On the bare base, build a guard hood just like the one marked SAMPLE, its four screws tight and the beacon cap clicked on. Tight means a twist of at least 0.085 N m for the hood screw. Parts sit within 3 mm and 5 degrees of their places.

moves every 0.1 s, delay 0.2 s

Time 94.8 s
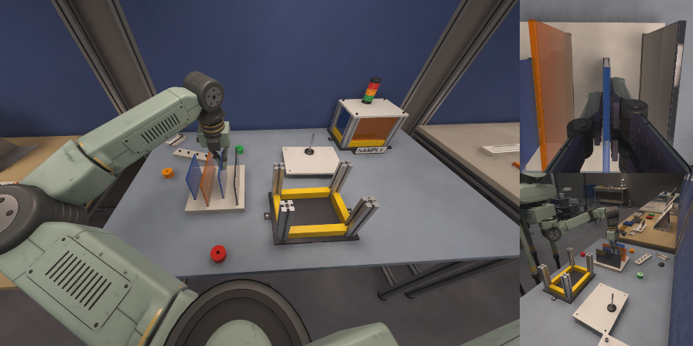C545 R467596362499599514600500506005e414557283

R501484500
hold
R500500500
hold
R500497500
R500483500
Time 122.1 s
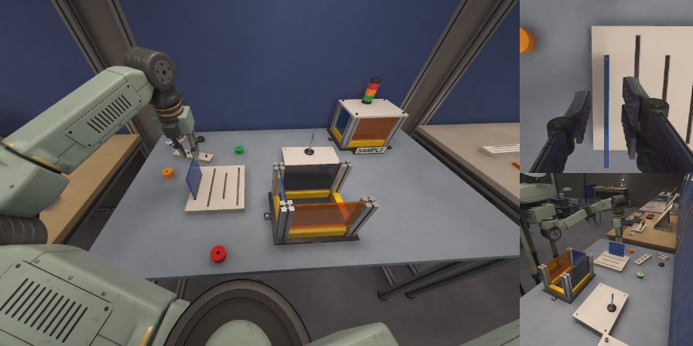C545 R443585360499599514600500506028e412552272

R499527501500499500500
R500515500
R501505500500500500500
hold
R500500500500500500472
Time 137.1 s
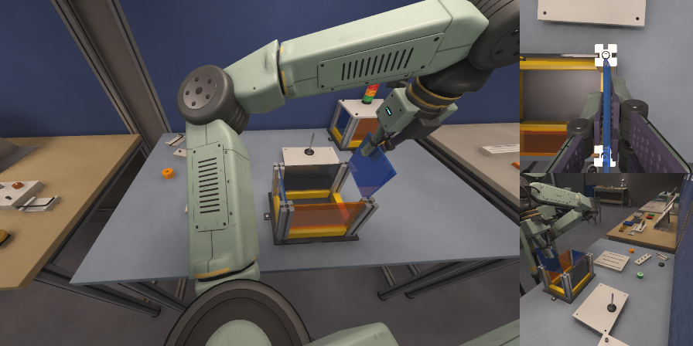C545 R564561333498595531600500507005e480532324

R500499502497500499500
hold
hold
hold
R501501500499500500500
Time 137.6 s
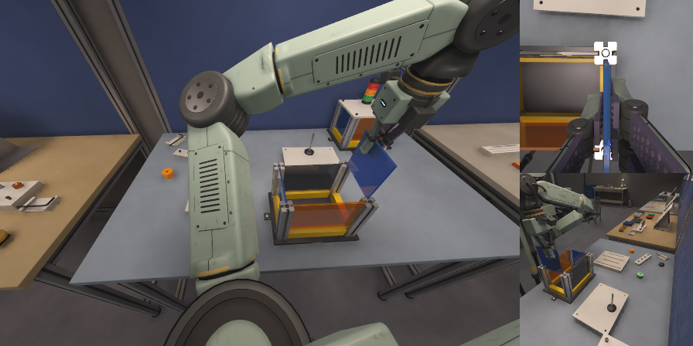C545 R564560335500597523600499507005e480534325

R501502501
R500502502498501500500
R499502502497500500500
R499503502497500500500
R500504502497500500500
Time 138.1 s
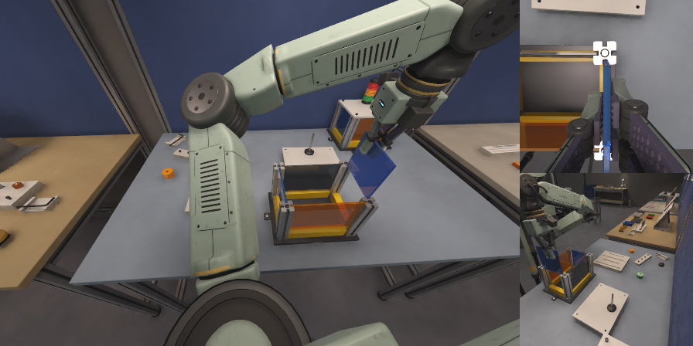C545 R564561335500598520600499506005e480534325

R500504502
R500505502499500500500
R500503501499500500500
hold
hold
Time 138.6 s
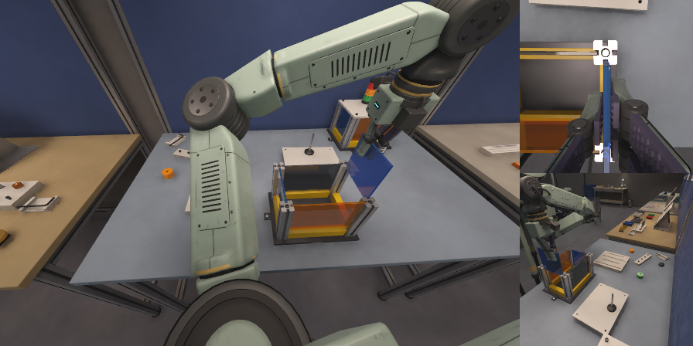C545 R564563336500599517600499506005e480536326

R499515501
R500531501501500500500e493517507
R500541502e492523509
R500542502
R500539502
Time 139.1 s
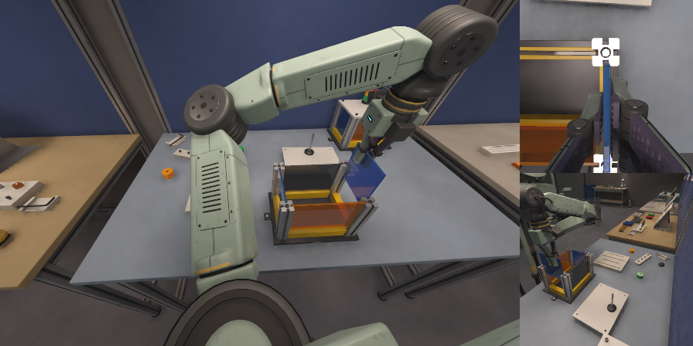C545 R564572336500599517600499506005e479540328

R500533502501500499500
R500525502
R500518502501500500514
R500510502
hold
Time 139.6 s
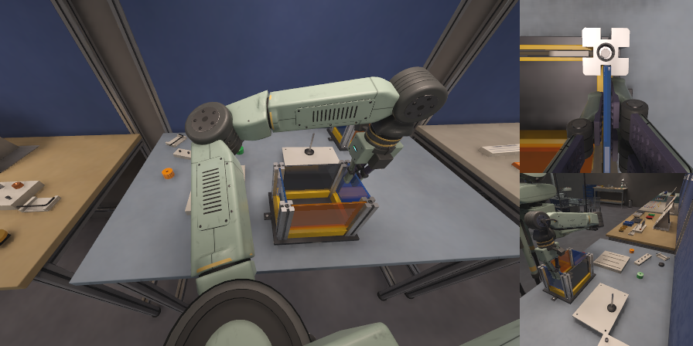C545 R564589336500599516600499506005e476549331

hold
hold
R500500500
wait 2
R499482499
R499466502500503500540
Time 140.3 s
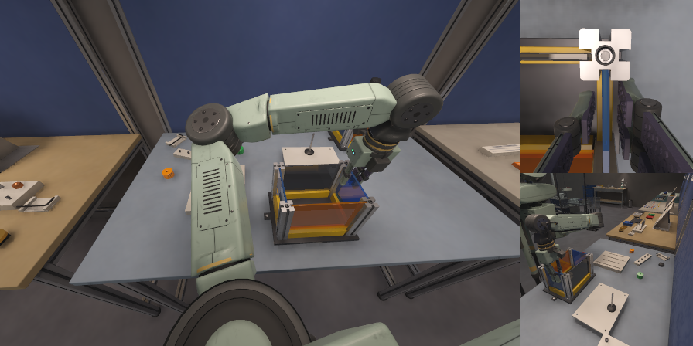C545 R564591337500599517600499506020e476550331

R497460520499515500540e501494498
R494466541497529501540e498498499
R491476556496537502537e499497499
R491485561497541503500e506502502
R491493564497543503500
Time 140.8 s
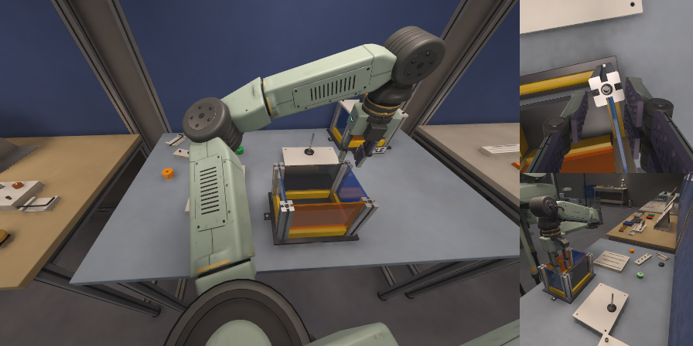C545 R562575348504599513597499478037e476546330

R492499565498543503500
R491503564498542504500
R491506563499541504500
R491514561500540504500
R492523557501538504500
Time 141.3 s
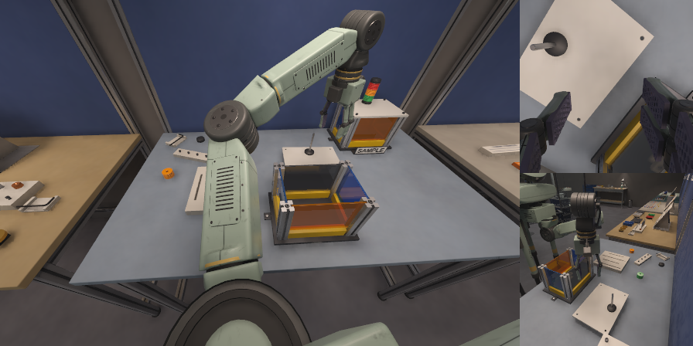C545 R558572381505600503554500416062e485548332

R494527542501529503500
R496528527502519503500
R498519515502510502500
R499509506
R500501502
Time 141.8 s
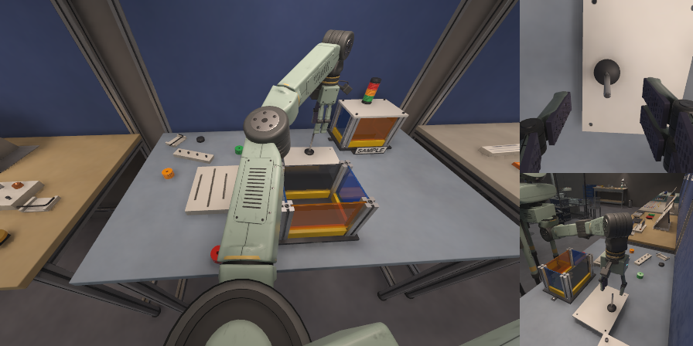C545 R554584403500600500504500400062e504552333

hold
hold
R498517497500501500500
R496535495500502500500
R496547497
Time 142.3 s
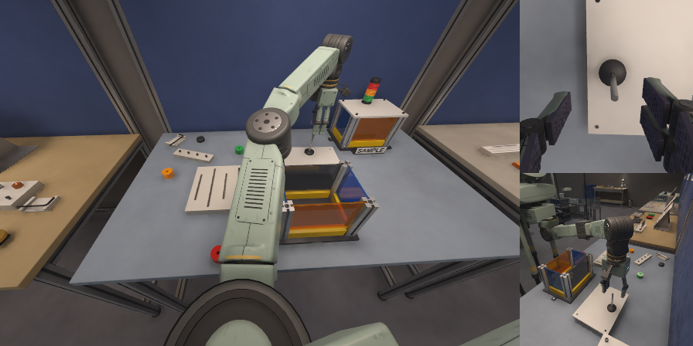C545 R554586404500600501503501400062e505553333

R499546500
R501543500
R501537500
R500523499
R499510500
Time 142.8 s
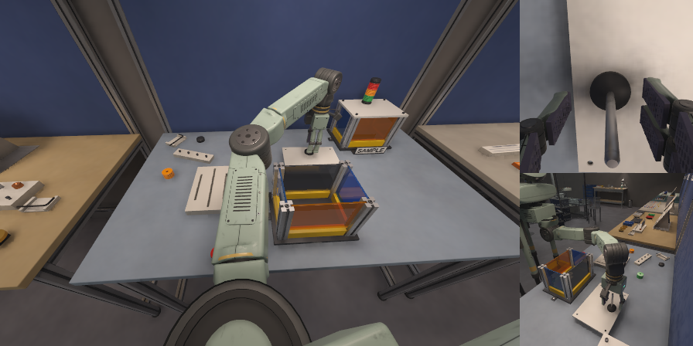C545 R553608403500600501501501400062e494564337

hold
hold
R501500500500501500466
hold
R500500500500500500500
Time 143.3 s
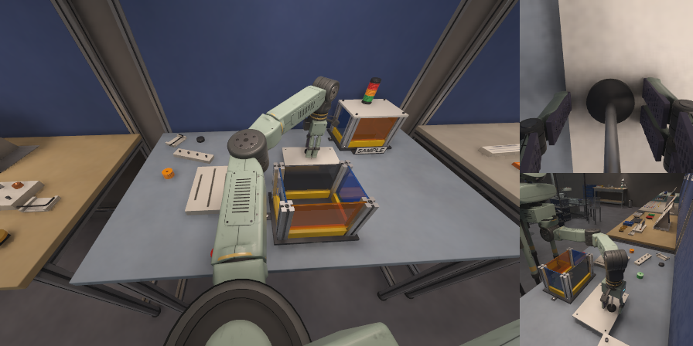C545 R553613403500600501501501400062e493567337

hold
hold
hold
hold
R500501500500500500500
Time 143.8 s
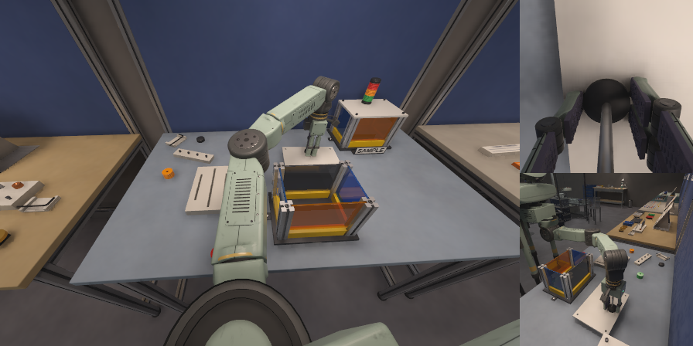C545 R553612403500600501501501400041e493567337

R500499500
R500490499
R499479499
R500473498
R501475498
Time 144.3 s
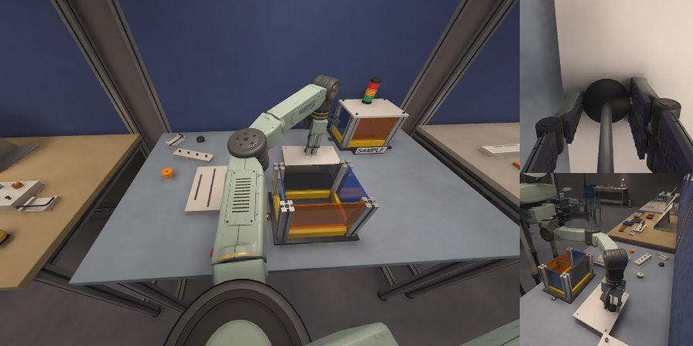C545 R553610403500600501501501400041e493567337

R501485499
hold
hold
R499484494
R497468487
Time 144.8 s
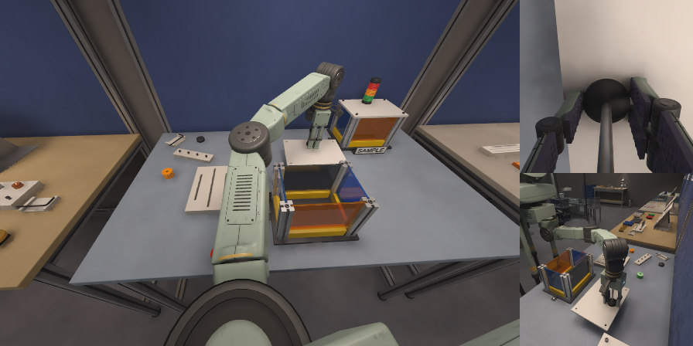C545 R553602402500600501501501400041e494562336

R495453481499499500500e492473493
R494449478e491470491
R493448474
R492452469499499500500
R489460459
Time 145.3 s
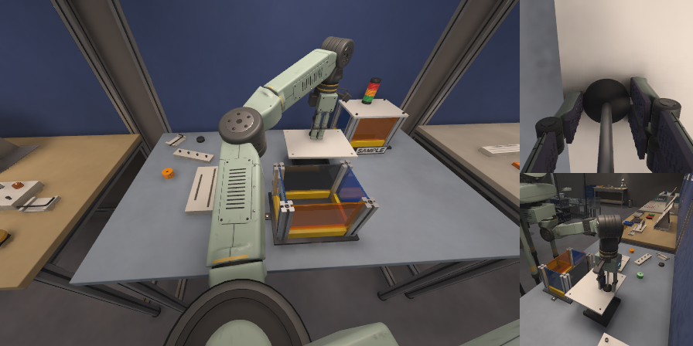C545 R551584394500600501502501400041e491553334

R487472452499499500500
R487483447499499500500
R487492445e463490486
R487498445498499501500e465486483
R487502444e467490483
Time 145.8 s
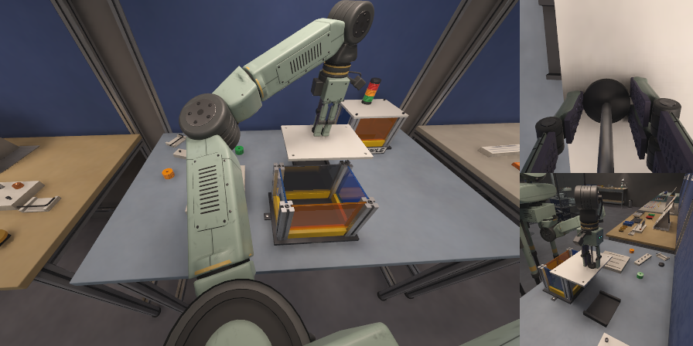C545 R546569373500600503504503400041e475544329

R489506448498499500500
R490511453497499500500
R492514466497499500500
R496514481
R499509492
